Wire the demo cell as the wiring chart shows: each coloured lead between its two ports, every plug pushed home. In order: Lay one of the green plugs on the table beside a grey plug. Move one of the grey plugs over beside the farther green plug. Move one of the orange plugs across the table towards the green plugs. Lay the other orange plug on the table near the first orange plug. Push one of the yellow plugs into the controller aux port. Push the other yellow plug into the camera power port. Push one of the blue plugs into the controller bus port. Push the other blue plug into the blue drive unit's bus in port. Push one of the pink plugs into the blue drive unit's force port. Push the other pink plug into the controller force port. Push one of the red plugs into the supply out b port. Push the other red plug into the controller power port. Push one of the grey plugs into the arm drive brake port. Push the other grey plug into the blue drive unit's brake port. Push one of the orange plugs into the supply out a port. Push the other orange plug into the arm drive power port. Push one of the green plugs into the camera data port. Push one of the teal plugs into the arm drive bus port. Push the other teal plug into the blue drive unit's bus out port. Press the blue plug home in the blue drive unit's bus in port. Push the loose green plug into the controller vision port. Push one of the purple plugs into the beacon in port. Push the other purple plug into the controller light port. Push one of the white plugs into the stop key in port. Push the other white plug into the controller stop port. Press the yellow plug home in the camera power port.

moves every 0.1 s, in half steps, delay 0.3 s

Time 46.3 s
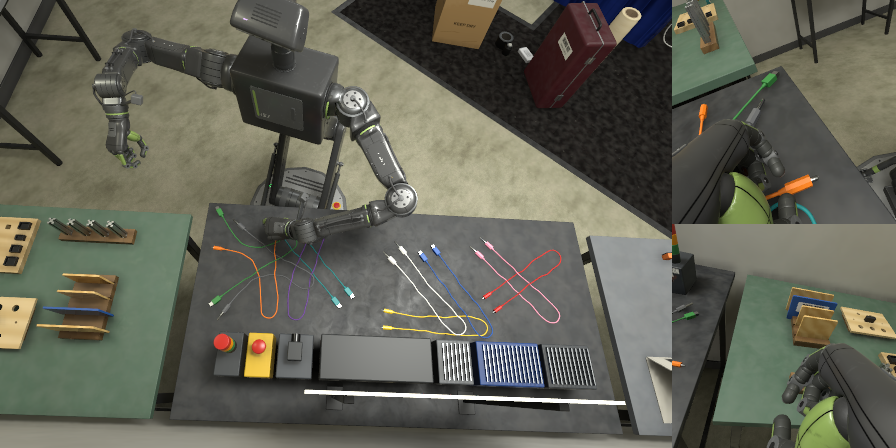C566 R364757413535593487464500407004t517533606i518561608m506544574r490540566l479539559e349740514 L467809387503593537600500492008t517470606i518436608m507457574r490459566l479461559e559742377

hold
L503498500500500500500
hold
Lm499500501
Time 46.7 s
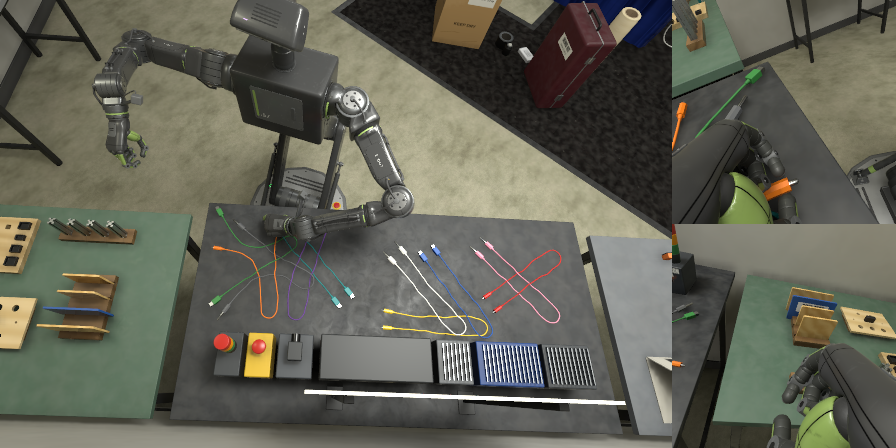C566 R364757413535593487464500407004t517533606i518561608m506544574r490540566l479539559e349740514 L466815391503593537600500491009t517470606i518436608m507457574r490459566l479461559e558744377

hold
hold
hold
hold
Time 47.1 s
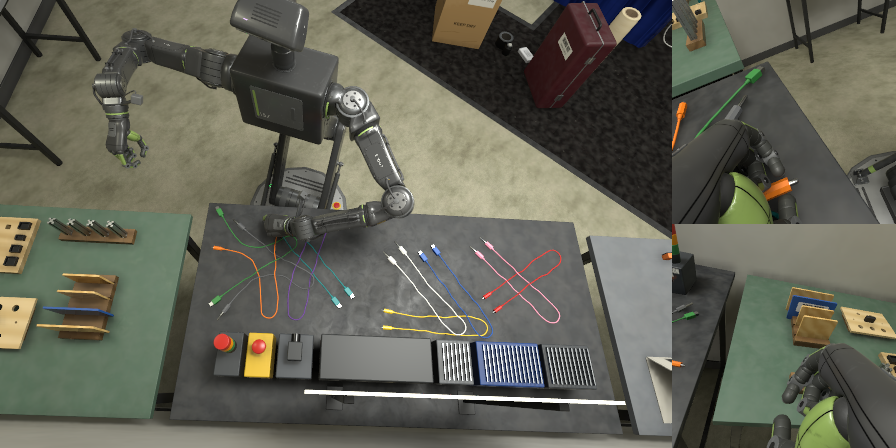C566 R364757413535593487464500407004t517533606i518561608m506544574r490540566l479539559e349740514 L466815391503593537600500491009t517470606i518436608m506457574r490459566l479461559e558744377

Lt500495500i500505500
hold
Li500505500
Li501505500
Li501505500
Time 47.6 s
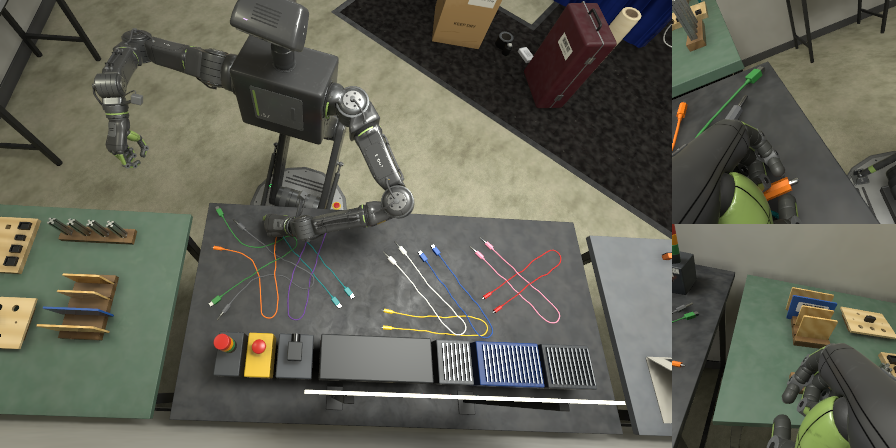C566 R364757413535593487464500407004t517533606i518561608m506544574r490540566l479539559e349740514 L466815391503593537600500491008t517469606i518437608m506457574r490459566l479461559e558744377

Lt500501499i500503499
Lt501496497i501506496m501500498r500500498l500499499
Lt501491495i502509494m501500497r500500497l501500497
L502498501t501490496i502509495m500500497
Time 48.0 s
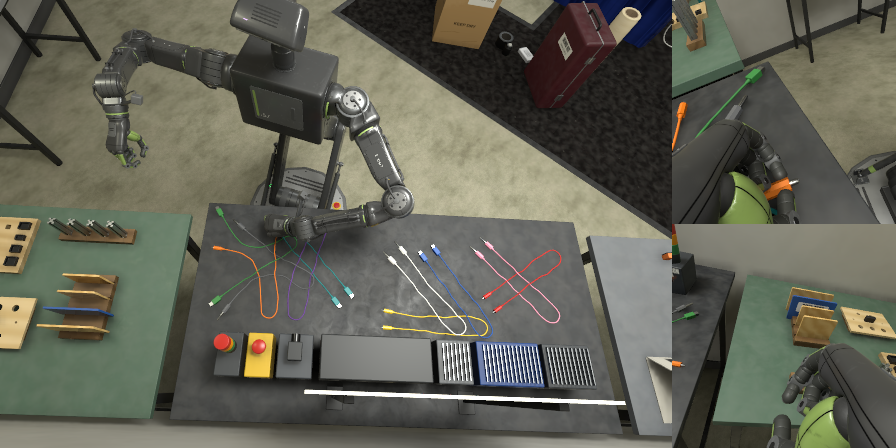C566 R364757413535593487464500407004t517533606i518561608m506544574r490540566l479539559e349740514 L466815391503593537600500491002t517466607i519442609m506457574r490459566l479461559e558744377

L502490501m500500497r500500497l501499497
L502480501m500500497r500500497l501499497
L500464500500498500500i501509495m500500497
L501452498500494500500m500500497r500500497l500500498
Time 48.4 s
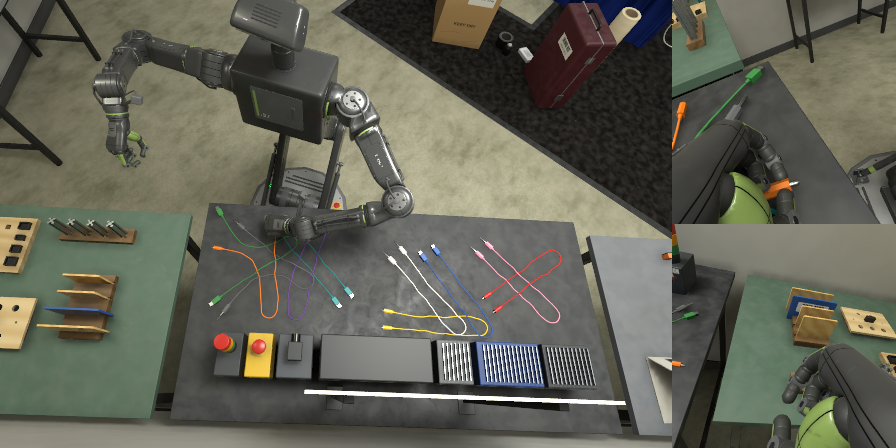C566 R364757413535593487464500407004t517533606i518561608m506544574r490540566l479539559e349740514 L467815391503593537600500491000t518465605i519444607m506457572r490460563l479461557e558744377

L498448493500480500500
L494448488500462500500m500500497r500499497l500500498
L486448476502448501500e518456504
L477448467502440501500m500500497l500499498e513464503
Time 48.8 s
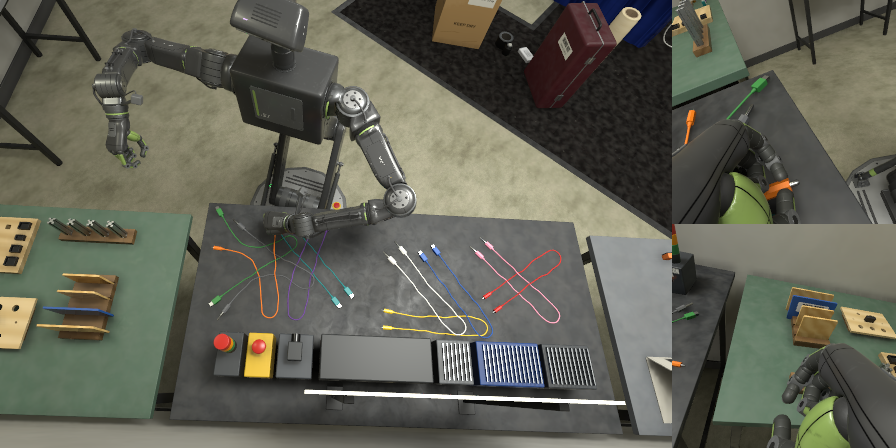C566 R364757413535593487464500407004t517533606i518561608m506544574r490540566l479539559e349740514 L466808391503593537600500493000t517465606i519443608m506457568r490460560l479460554e559741377

L469456458500436500500m500499498r499499498e500490500
L462466451500434500500e489506494
L457478444502432501500e471520488
L455486440502430501500
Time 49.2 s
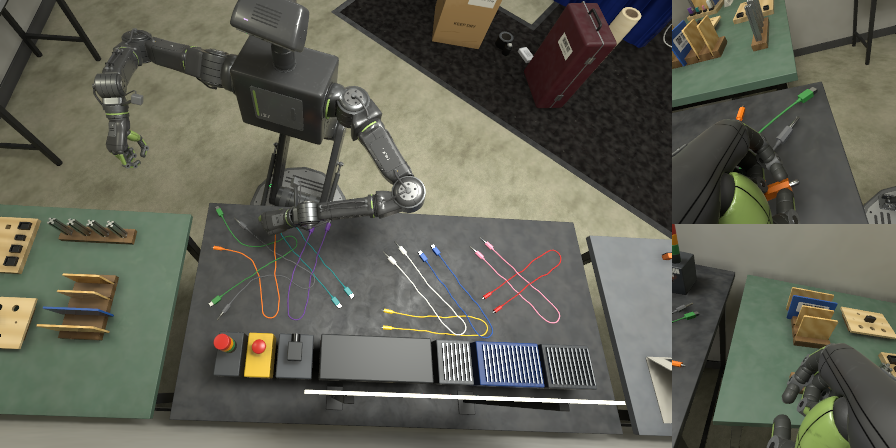C566 R364757413535593487464500407004t517533606i518561608m506544574r490540566l479539559e349740514 L462797386490593536596500528000t517465606i519443608m506457565r490459557l479460552e563733378

L454494439500428500500
L452500438500428500500
L453508440500428500500
L454516442500428500500e408536482
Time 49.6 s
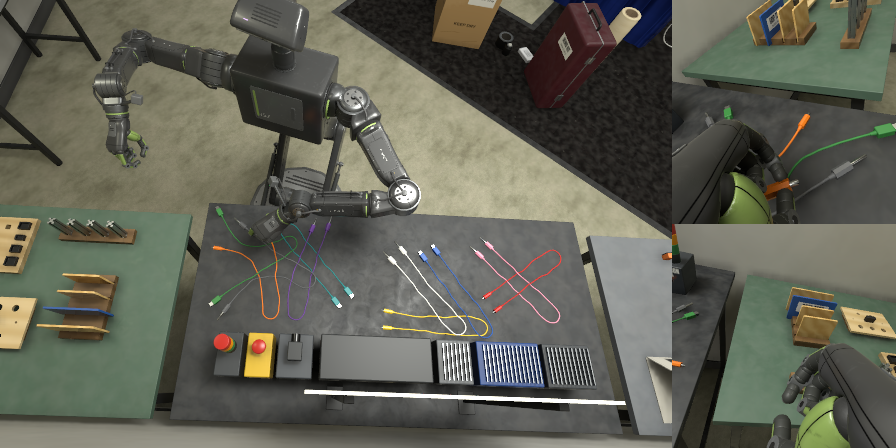C566 R364757413535593487464500407004t517533606i518561608m506544574r490540566l479539559e349740514 L453792374474593527571500571000t517465606i519444608m506456563r490458556l478459551e558736376

L459528445500428500500e400538488
L461538449498428499500e394542496
L469550461500432497500e399544505
L480556474501438498500e409544513
